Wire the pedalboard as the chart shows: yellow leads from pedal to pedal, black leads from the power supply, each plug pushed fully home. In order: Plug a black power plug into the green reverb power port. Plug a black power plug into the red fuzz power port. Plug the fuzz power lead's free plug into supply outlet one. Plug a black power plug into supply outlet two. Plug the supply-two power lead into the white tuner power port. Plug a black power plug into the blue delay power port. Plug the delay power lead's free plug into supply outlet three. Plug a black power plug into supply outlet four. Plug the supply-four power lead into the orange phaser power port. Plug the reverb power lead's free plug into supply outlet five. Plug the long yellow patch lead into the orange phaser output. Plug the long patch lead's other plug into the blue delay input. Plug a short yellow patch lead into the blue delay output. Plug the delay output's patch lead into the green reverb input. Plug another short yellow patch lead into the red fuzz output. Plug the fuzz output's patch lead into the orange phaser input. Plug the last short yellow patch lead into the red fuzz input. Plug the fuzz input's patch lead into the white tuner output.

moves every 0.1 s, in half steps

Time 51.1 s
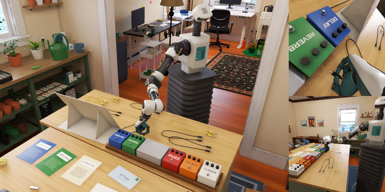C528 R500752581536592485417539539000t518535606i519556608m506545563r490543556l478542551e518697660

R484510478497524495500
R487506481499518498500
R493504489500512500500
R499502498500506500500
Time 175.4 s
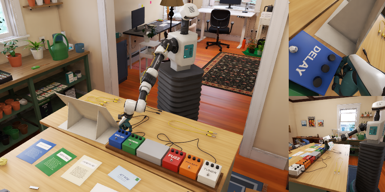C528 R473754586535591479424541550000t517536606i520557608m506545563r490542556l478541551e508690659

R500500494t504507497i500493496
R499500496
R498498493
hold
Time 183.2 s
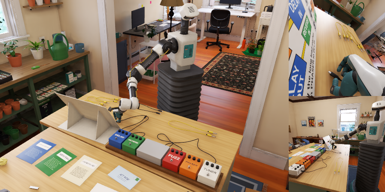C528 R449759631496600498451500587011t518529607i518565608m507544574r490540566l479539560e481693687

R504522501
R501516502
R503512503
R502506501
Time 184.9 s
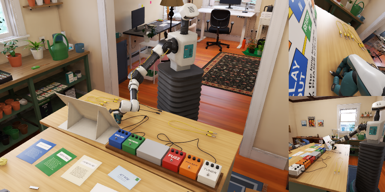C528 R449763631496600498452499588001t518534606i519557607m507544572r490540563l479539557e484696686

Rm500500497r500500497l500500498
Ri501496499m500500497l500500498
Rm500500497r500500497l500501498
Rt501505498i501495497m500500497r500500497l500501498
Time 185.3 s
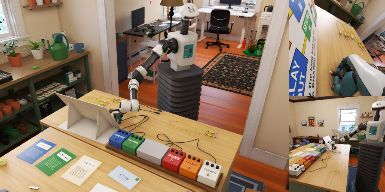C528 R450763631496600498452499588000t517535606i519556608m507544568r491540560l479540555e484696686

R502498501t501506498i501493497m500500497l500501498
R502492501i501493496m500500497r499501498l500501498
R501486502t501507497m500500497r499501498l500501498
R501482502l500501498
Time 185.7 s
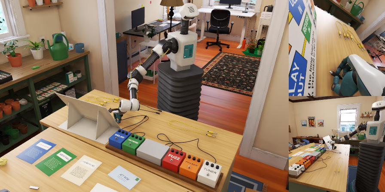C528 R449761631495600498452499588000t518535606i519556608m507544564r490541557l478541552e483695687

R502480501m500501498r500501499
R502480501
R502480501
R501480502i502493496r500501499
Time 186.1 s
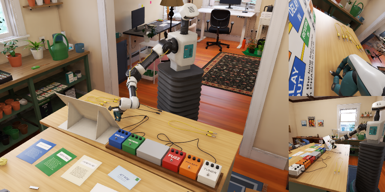C528 R449757631495600498452500588001t518535606i519556608m507545563r490542557l478542551e480692687

R501476502
R501476502
R502478501
R502482501
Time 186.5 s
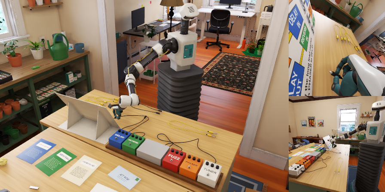C528 R449753631495600498452500588000t518535606i520556608m507545563r490542556l478542551e477687688

R504486501
R502490501
R502496501
hold
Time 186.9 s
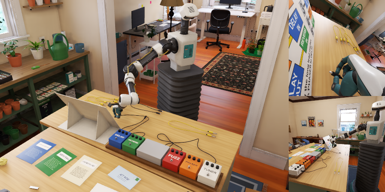C528 R449751631495600498452499588000t518535606i520556608m507545563r490542556l478542551e475684688

hold
R509496498498498499500
R517492493496494501500
R526482483493488502500
R537476474489482501500
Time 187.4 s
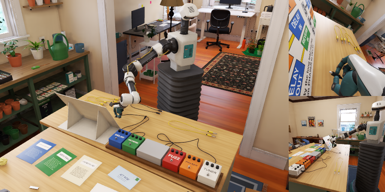C528 R452749630495600495448501586000t518535606i520556608m507545563r490542556l478542551e474682689

R550470467487476500500
R557468463485472500500
R560466462485472500500
R560466462486472498500t501506498i500492495r500501500
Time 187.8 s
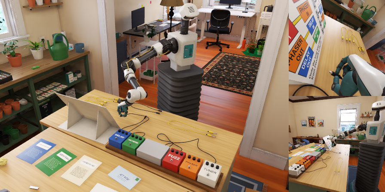C528 R462743622496599485434509575000t518535606i520556608m507545563r490542556l478542551e471676688

R562472460489472497500
R565476459489470497500
R565480459489470495500
R563478458491470495500
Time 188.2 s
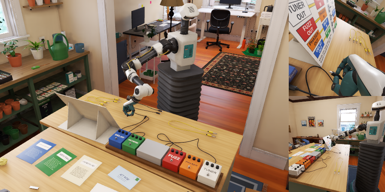C528 R473738615501598478423515562001t518535606i519556608m507545563r490543556l478542551e472679688

R558480461491472495500
R552484468493476496500
R536488477494482498500
R526494485496488499500
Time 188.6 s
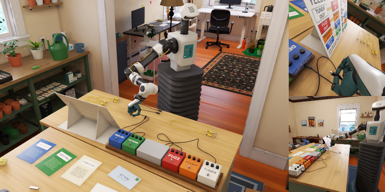C528 R483734608509596474414520546001t518535606i519556608m507545563r490543556l478542551e478688686

hold
R505500497
hold
hold
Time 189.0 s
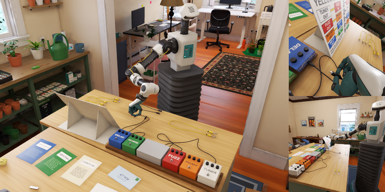C528 R485733607510596473412521543001t518535606i519556608m507545563r490543556l478542551e479689686

hold
hold
hold
B505503500
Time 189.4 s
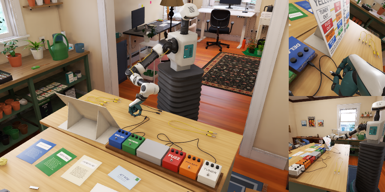C528 R485733607510596473412521543001t518535606i519556608m507545563r490543556l478542551e479689686

B512508500
B522514500
B530520500
B538525500
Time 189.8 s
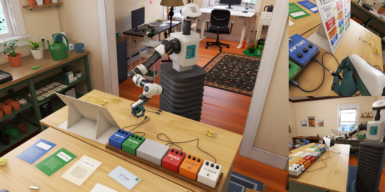C528 R492733602511596473412522542001t518535606i519556608m507545563r490543556l478542551e488690681

B543528501
B548531501
B550533500
B551533500
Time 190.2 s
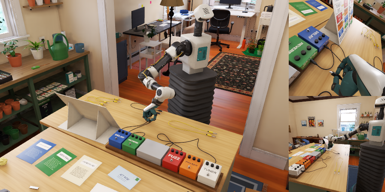C528 R512733590510596473412521543001t518535606i519556608m507545563r490543556l478542551e506689669

B549532500
B546530500
B541527500
B535522501
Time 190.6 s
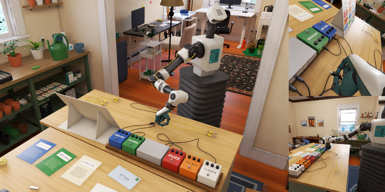C528 R532733577510596474412521543001t518535606i519556608m507545563r490543556l478542551e526689657

B527517501
B518512500
B508506500
hold
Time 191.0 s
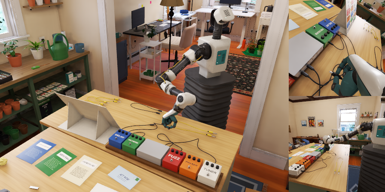C528 R541733572510596474412521543001t518535606i519556608m507545563r490543556l478542551e533688652

hold
hold
hold
hold
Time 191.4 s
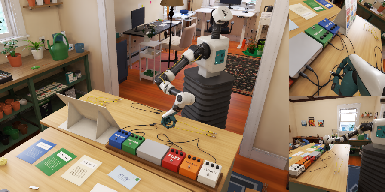C528 R539733573510596473412521542001t518535606i519556608m507545563r490543556l478542551e534689652

R504500499
hold
hold
hold
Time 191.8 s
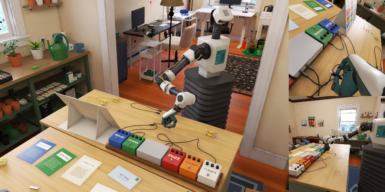C528 R540733573510596473412521542001t518535606i519556608m507545563r490543556l478542551e534689652

R501506498501500498500t501507498i502492494
R497512495501500496500
R492522491505498491500
R485532487506498487500
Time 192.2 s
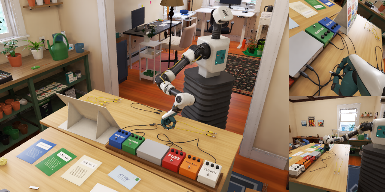C528 R539735572513596475412523542001t518535607i519556608m507545563r490543556l478542551e534689652

R480542483507496483500
R477548479508496481500
R475548478508496481500
R476548476506498481500
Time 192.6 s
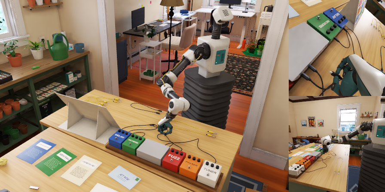C528 R535744568526595481415532542001t518535607i519556608m507545563r490543556l478542551e538692649

R476544476503502482500
R477538472501506484500
R480532471498510487500
R481526471495512488500
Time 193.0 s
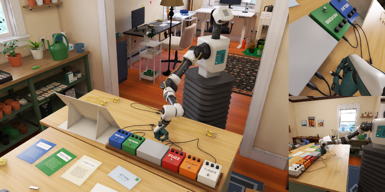C528 R531750563536592482420540544001t518535607i519556608m507545563r490543556l478542551e545695642

R487520479496512493500
R491512489497508497500
R497506497498504499500
hold
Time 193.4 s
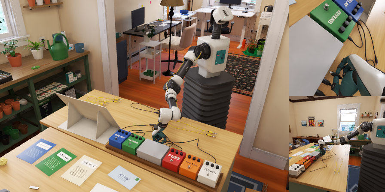C528 R528754559539589477425545548001t518535607i519556608m507545563r490543556l478542551e549694638

hold
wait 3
R501498502
hold
hold
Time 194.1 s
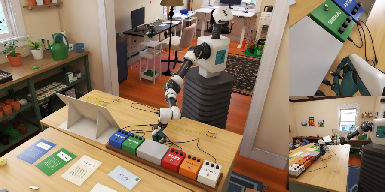C528 R528754559539589477425545548001t518535607i519556608m507545563r490543556l478542551e549694638

hold
R498500501500502500500
R496500501500504500500
R494500498501504498500
R496502499502504499500
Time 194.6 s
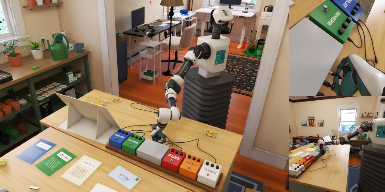C528 R527754559539589476426545550001t518535607i519556608m507545563r490543556l478542551e549694637

R497500497
R497500495
R497500495
R499502498
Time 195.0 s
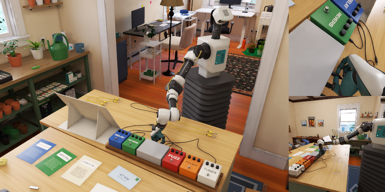C528 R526754557539589477427545551001t518535607i519556608m507545563r490543556l478542551e552693634

R499500498
R499500498
R499500498
R499500498
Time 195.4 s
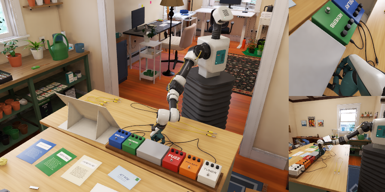C528 R525754557539589477427545551001t518535607i519556608m507545563r490543556l478542551e554692632

R499498498
hold
hold
hold
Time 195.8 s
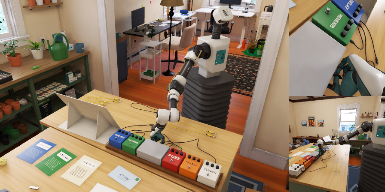C528 R525754557539589477427545551001t517535607i519556608m507545563r490543556l478542551e554692632

R499500496
hold
R498500493
R498500493
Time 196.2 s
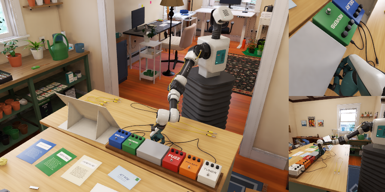C528 R525754556539589477427545551000t517535606i519556608m507545563r490543556l478542551e555692630

R498500493t504507497
R499500496
R497500495
R498500493
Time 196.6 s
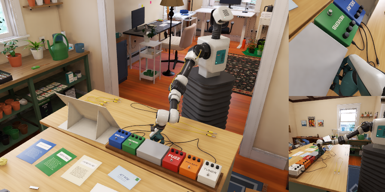C528 R524754555539589477427545551000t518535607i519555607m507545563r490543556l478542551e557690628

R498500493
hold
hold
R500500500i501493497
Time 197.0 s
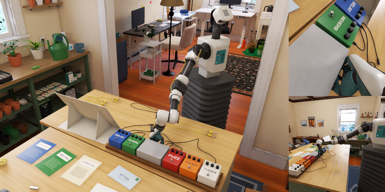C528 R524754554539589477427545551000t519535606i519555606m507545563r490543556l478542551e558689627

hold
hold
hold
Rt502509495i501492495
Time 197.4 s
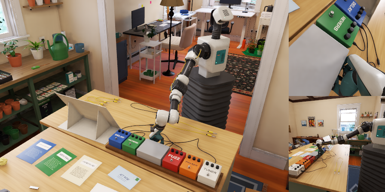C528 R524754554539589477427545551000t519535607i520554607m507545563r490543556l478542551e559689626

R503502503t502513493i502489493
Rt502514493i502488493
hold
R499502502t502514493
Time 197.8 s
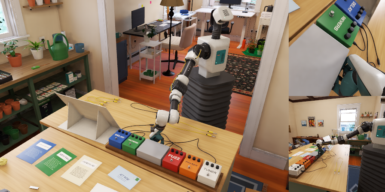C528 R524754554539589477427545551000t519535606i519554607m507545563r490543556l478542551e559689626

hold
R500502500
R498504499
hold
